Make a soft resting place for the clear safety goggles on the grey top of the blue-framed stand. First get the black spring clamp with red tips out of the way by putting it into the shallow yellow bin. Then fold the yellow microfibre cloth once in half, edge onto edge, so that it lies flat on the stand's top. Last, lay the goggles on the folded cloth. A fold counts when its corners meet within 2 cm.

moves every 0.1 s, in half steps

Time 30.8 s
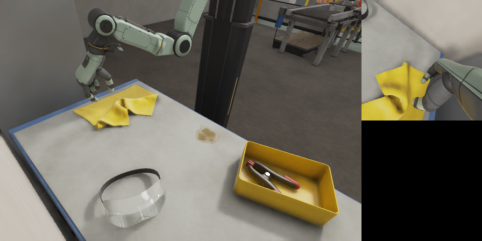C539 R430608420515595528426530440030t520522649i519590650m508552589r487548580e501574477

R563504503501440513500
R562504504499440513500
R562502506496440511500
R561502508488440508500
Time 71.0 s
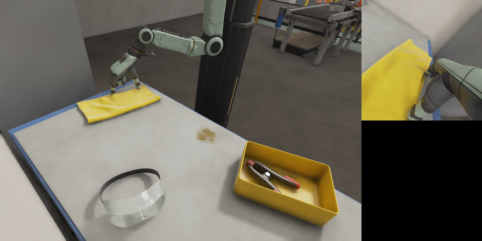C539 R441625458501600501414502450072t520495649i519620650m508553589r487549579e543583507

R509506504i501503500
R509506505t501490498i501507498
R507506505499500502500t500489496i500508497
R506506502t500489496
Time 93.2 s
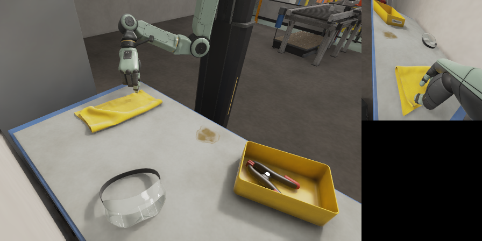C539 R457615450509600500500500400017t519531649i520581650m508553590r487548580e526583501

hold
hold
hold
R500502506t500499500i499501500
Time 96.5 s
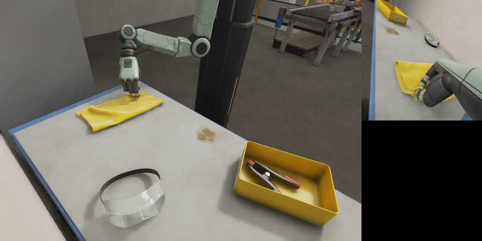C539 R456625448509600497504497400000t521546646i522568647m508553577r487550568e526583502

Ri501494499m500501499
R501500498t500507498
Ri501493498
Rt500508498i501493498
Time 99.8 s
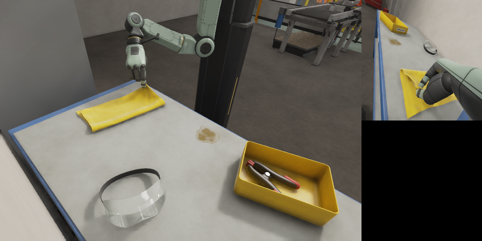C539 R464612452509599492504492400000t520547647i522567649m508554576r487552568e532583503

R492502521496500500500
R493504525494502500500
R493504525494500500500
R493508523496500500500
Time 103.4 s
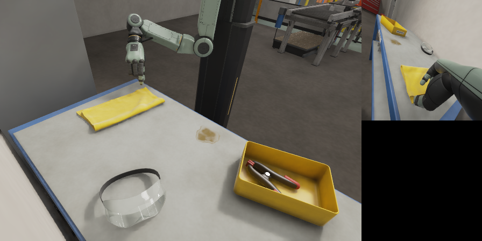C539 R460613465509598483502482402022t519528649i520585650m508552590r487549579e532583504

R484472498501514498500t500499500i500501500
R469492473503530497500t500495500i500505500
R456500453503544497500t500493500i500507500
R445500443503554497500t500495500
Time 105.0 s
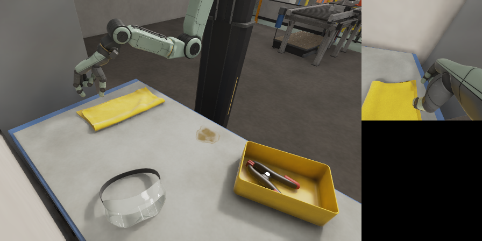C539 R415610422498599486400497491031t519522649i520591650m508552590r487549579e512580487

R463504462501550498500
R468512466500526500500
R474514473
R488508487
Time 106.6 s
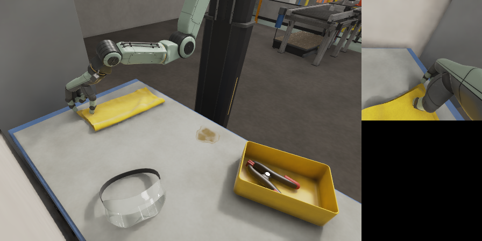C539 R407624415496599486401498513031t519522649i520591650m508552590r487549579e505576479

R507506498t500502500i499500500
R509502499t500506499i500496500m500500499
R509502499t500502500i500499500
R509504499t500504500i500495500
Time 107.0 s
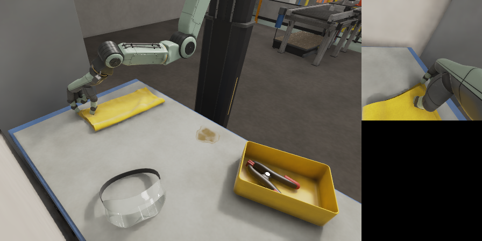C539 R409624414496599486401498513024t520527648i519588650m508552589r487549579e506577479

R509502499i501493500m500500501
R509502499t500504500i501490500
R510502497t499506500i501489500
R510502497t499508500i501489500
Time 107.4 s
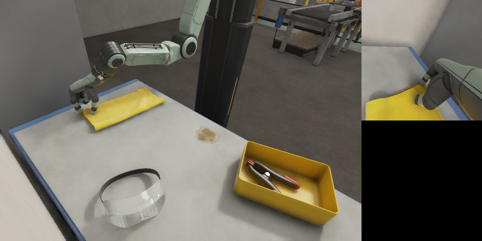C539 R411624414496599486401498513014t520533648i520579650m508552590r487549579e508577480

R510502497501500503500t499508500i500496500
R509500499t500502500i501496500
R509502499501502503500t500502500i501496500
R507502498500502504500t500502500
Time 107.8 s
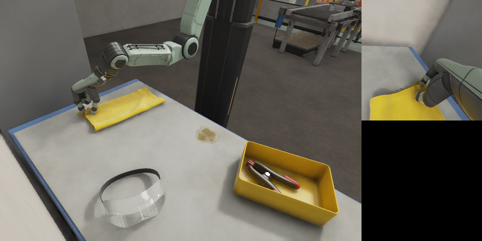C539 R413624414494599487401496514004t520540648i521573650m508552590r487549579e509578480

R504502500i500496500
R503502499t500502501i500496500
Rt500502501i500496500
Rt500502501i501496500
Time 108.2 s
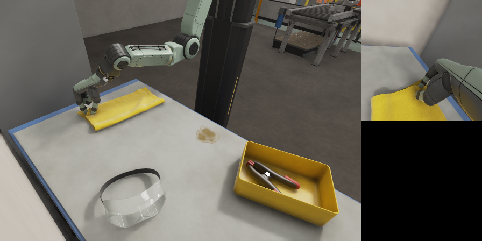C539 R414624414493599487401495514000t520543648i522568650m508552590r487549579e510578481

Rt500504500i501495500
Rt500505500i501495500
Rt500506499i501494499
Rt500502499i501493498
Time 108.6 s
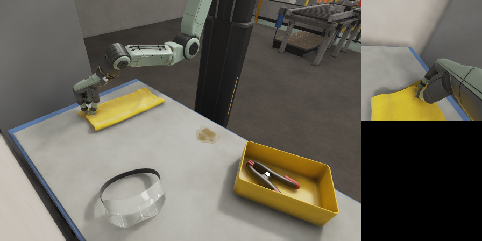C539 R414624414493599487401495514000t520543649i522565651m508552590r487549579e510578481

Rt500505498m500500499
Rt500511496i501489496m500500497r500500498
Rt501517495i502484494m500499496r500500496
Rt501519494i503482493m500500496
Ri503483494m500500496r500500497
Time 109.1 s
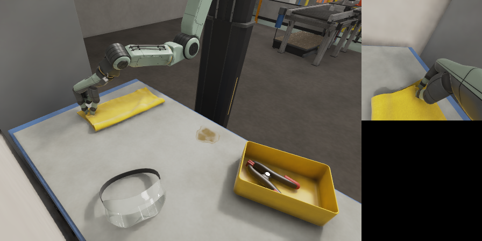C539 R414624414493599487401495514000t520544649i522565651m508552586r487549576e510578481

R500502500m500500496r500500497
Rm500500496r500500497
Rm500500496r500500497
R499496497m500500496r500501497
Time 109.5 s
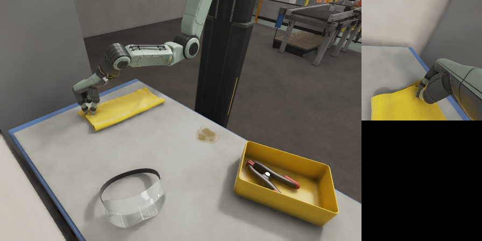C539 R414624414493599487401495514000t520544649i522564651m508552581r487549572e510578481

R497482492500498496500m500500496r500501497
R495470490498498493500r500501497
R493462491498500493500m500501498r500501497
R492462493m500501498
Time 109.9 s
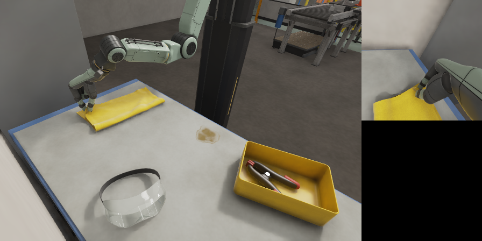C539 R413618412497599486401499514000t520544649i522564651m508553577r487550568e507577478

R490460492m500502498r500502499
R489462496r500501499
R483464500
R481468506
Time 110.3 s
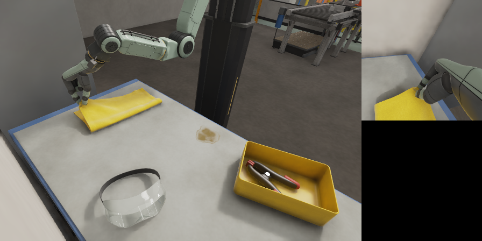C539 R410610411497599486401499514000t520544649i522564651m508554575r487551567e504575476

R481476510
R486484510
R492492503
hold
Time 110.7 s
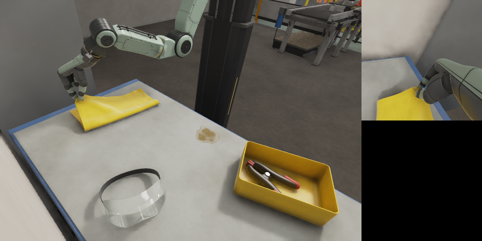C539 R407607413498599486401499514000t520544649i522564651m508554575r487551567e502574475

hold
hold
hold
R499506502500500504500
R499514504503500510500
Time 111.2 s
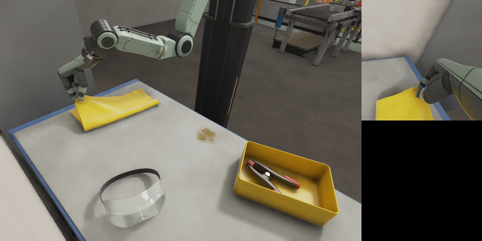C539 R407608413495599487401497514000t520544649i522564651m508554575r487551567e502574476

R498520506503502516500
R495524507503504520500
R495530507502504522500
R496532505503504525500
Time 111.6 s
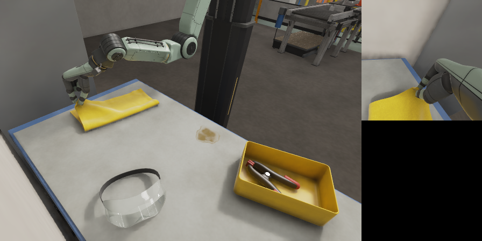C539 R405612414482598489403484516000t520544649i522565651m508554575r487551567e507577478

R498534506503502525500
R499528504502502522500
R499522504503502516500
R497516501502502511500
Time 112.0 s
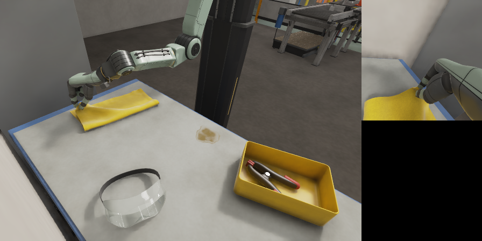C539 R404619416466594492407468517000t520545649i522565651m508554575r487551567e512579481

hold
R500504500499500502500
hold
hold
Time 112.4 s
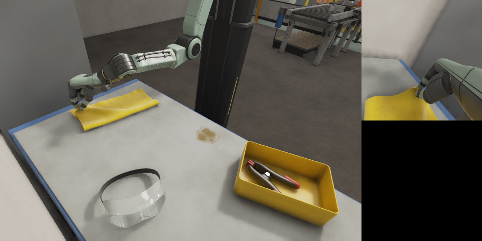C539 R404620416464593492408466517000t520545649i522565651m508554575r487551567e513579481

R495498502
R490496503t501514496i502487495m500499503r500499503
R489494502t500504498i500497498m500499507r500498506
R489496502t500502499i500501499m500497510r500497511
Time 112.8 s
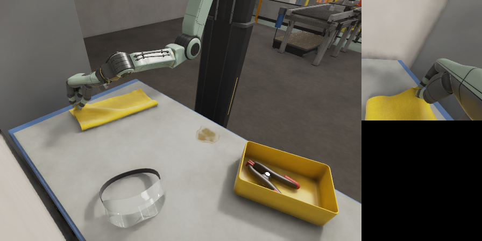C539 R402619416464593492408466517000t520545649i522567651m508553580r487550571e512578481

R491496501t500497500i500504499m500500508r500498510
R495490502t500499500i500502499m500500507
R499476502t500495500i500505499m500501505
R502466501t500497500i500503500
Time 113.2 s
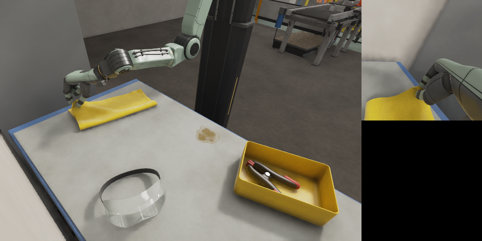C539 R401615416464593492408466517001t519542649i522571650m508553589r487548580e511578481

R504470500499500491500t500494500i499505500
R504480501498498482500t500493500i499506500
R502482501497496475500t500491500i498509500
R504484501496496471500t500490500i498510500
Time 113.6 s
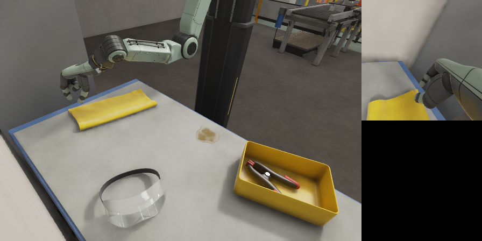C539 R402611416478597489403480516013t519533649i520578650m508553590r487548580e508577479

R506484502495496473500t500489500i499511500
R506484500497496475500t500490500i499510500
R506486502497496480500
R504490501497498484500i500504500
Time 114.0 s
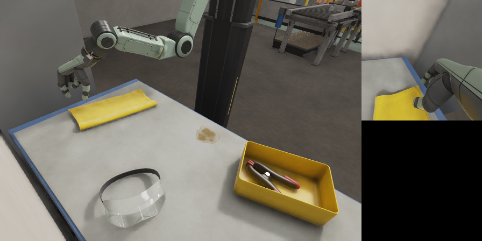C539 R404608416494599487401496514029t519523649i519589650m508553590r487548580e503575477

R502496501
hold
hold
hold
R517502513500484500500
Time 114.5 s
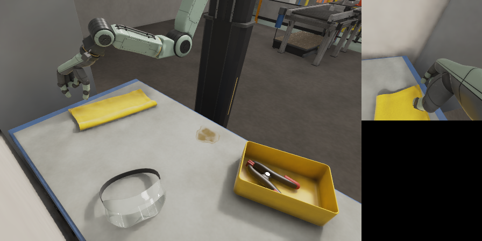C539 R405607417498599486401499514031t519522649i520591650m508553590r487548580e501574477

R534502528502466501500
R549502540502454501500
R559500548500446500500
R563502549501442498500
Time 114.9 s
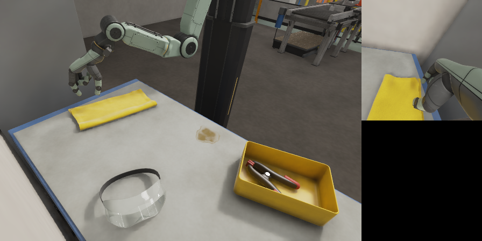C539 R415608425501599487402499481031t519522649i520591650m508553590r487548580e510579488

R563504549503442499500
R563504549503442499500
R563504549503442499500
R563504549500440500500
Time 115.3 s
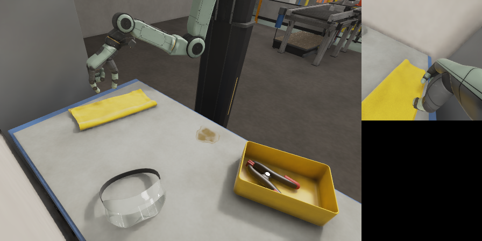C539 R429608436506599491420499440031t519522649i520591650m508553590r487548580e520582497

R563504547500440500500
R563502549503440499500
R563502549503440499500
R558504543501440498500
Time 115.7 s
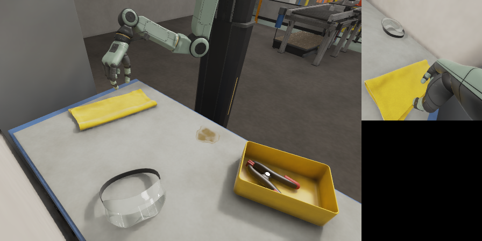C539 R443609447507600495455499411031t519522649i520591650m508553590r487548580e525583501

R553506539501442498500
R543508533503448499500
R536510529503456497500
R531518525503474497500
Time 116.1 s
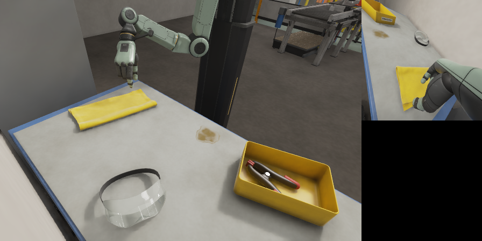C539 R452610454507600498489499401031t519522649i520591650m508553590r487548580e525583502

R526524521
R517518513
hold
hold
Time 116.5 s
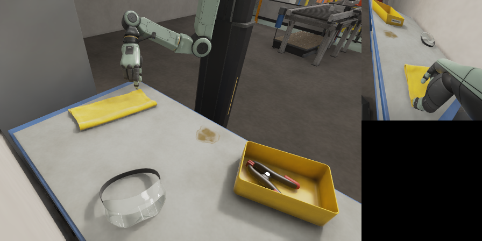C539 R457614457508600500496500400031t519522649i520591650m508553590r487548580e529583503

hold
hold
R500522500
R500544500
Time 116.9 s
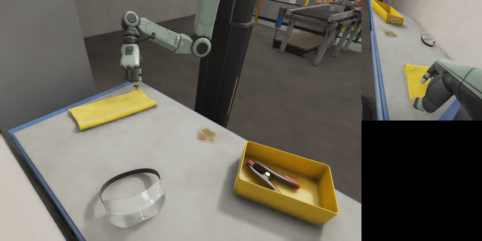C539 R457616457508600500496500400031t519522649i520591650m508553590r487548580e529583503

R502544501
R500532500500498500500
R500524500
R501518498500500500500t500503500i499499500
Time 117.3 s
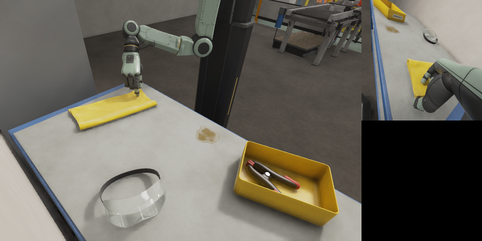C539 R457623457509600500497500400031t519522649i520591650m508553590r487548580e530583503

R500510496i500496500
R500502494t500505500i500497500m500499499r500500499
R501502492t500501500i500500501r500500501
R499502491498500499500t500503500i500498500
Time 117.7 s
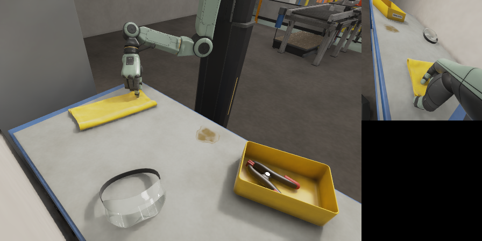C539 R457625456509600500497500400025t519526649i520587650m508552589r487548579e530583503

R499502491t500504500i500496500m499500501
R501502492t500506500i500494500
R502500490t500508500i501492500r500500499
R500500489499500502500t500510500i501490501
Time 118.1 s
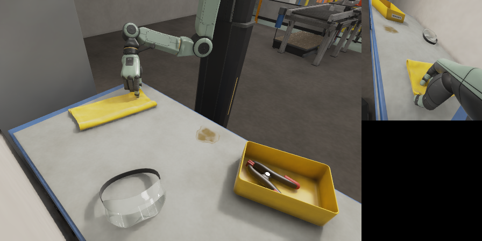C539 R457625454509600499497499400016t519531649i520581650m508552590r487548580e530583503

R499502491t500505500i501495500
R500502494498500499500t501506499i501494499m500500498r500500498
R500502494t501512496i502488496m501500496r500500496
R500502494498502499500t501515496i502486496
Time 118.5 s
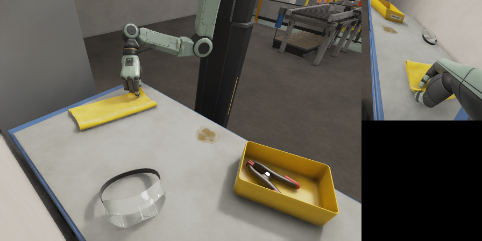C539 R457625452509600498497498400003t520540648i522572649m508552588r487548578e530583503

R500500496m500500496r500500496
Rm500500496r500500497
Rt500508498i501492498m500500496r500500497
Rm500500496r500501497
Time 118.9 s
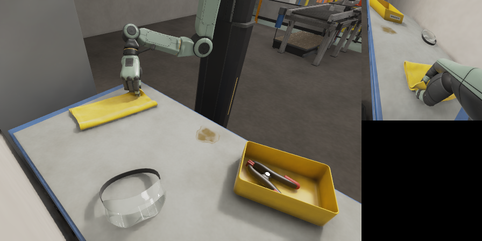C539 R457625451509600497496497400000t520545647i522567648m508552583r487548574e530583503

Rt501509497i502491497m500500496r500501497
Rt501510497i502490497m500500496r500501497
Rm500500496r500501497
Rm500501497r500501497
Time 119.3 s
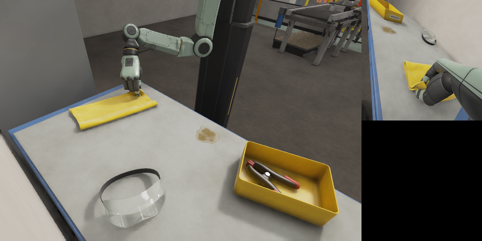C539 R457625451509600497496497400000t521545647i523567649m508552578r487550570e530583503

Rt500511497r500501498
Ri501490496m500501499r500502499
R501500498m500501499
R500490496502498501500i501489496
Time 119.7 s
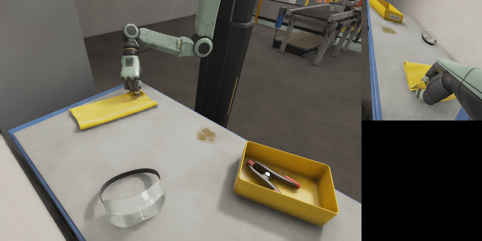C539 R457624451509600497496497400000t520546647i522567649m508554576r487552568e530583503

R500478494504498501500t501511496
R501470492504500501500
R502468490
R502470490
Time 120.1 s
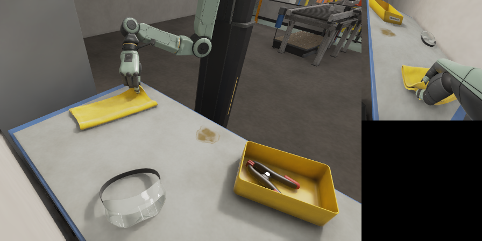C539 R457618449508600499497499400000t520546647i522567649m508554576r487552568e529583502

R502476490
R501486492
R501496498501500498500
hold
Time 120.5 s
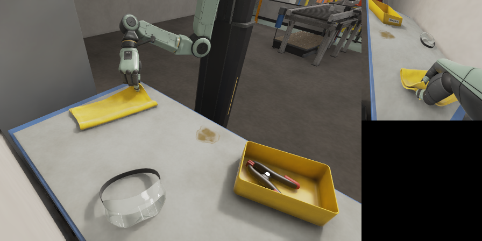C539 R457615448509600500497500400000t520546647i522567649m508554576r487552568e527583502

hold
R500514504
R498526510
R498530512
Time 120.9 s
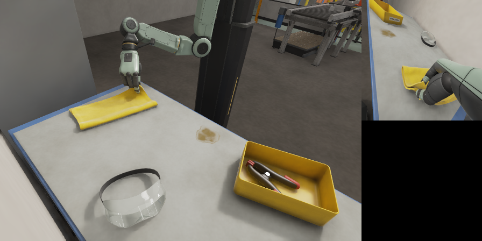C539 R457619450509600499497500400000t520546647i522567649m508554576r487552568e528583502

R499526508
R500524506
R499520504
R499512502t500507498i501493498m500500502r500499502
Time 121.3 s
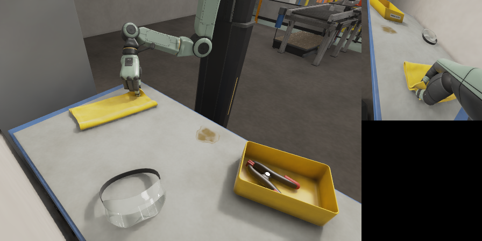C539 R457624451509600499497500400000t520546647i522567649m508554576r487552568e529583502

Rt499500500i500499500m500498508r500497507
R500492500t499495501i499505501m500497510r500498508
R500486500t499494501i499505501m500499510
R500490500t500495501i499506501r500499506
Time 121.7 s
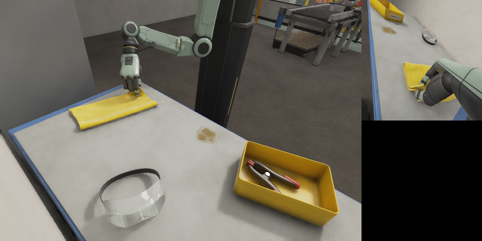C539 R457622451509600500497500400001t519541648i521571650m508552586r487550576e529583502

Ri500502500m500500503
Rt500499500m499500502
hold
Rt500503500i500499500
R500496500t500502500i500498500
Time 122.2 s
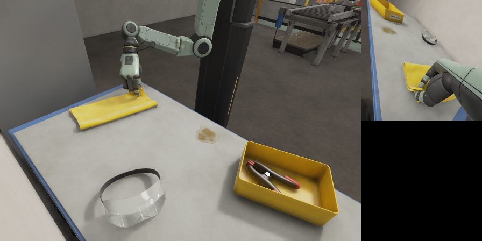C539 R457622451509600500497500400003t519541649i521572650m507552589r487548579e529583502

R500492500t500504499i500497499r500500499
Rt500501500i499500500r500500501
Rt500504500i500498500
Ri500498501r500500501
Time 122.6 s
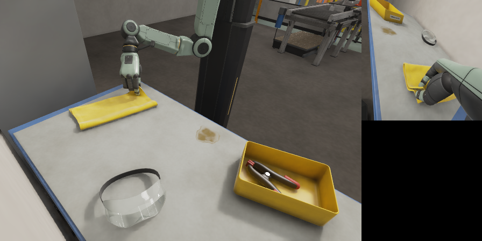C539 R457621451509600500497500400000t519543649i521571650m507552589r487548580e529583502

Rt500504500
Rt500504500i500496500
Rt500504500i501495500
Rt500505500i501494500
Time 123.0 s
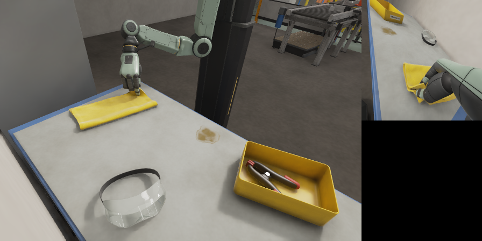C539 R457621451509600500497500400000t520546649i522568651m507552589r487548580e529583502

Rt500506500i501494500
Rt500507499i501492498
Rt500508498i501492498r500500499
Rt501515495i502486496m501500498r500500497
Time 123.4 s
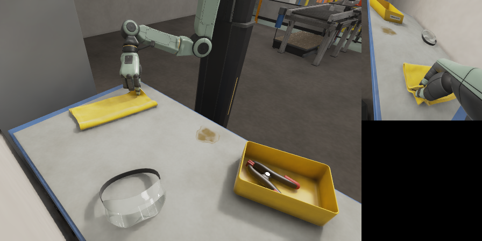C539 R457621451509600500497500400000t519545650i522566651m507552589r487548580e529583502

Rt501521493i503480493m501500496r500500496
Rt502522492i504479492
Rm500500496r500500496
Rm500500496
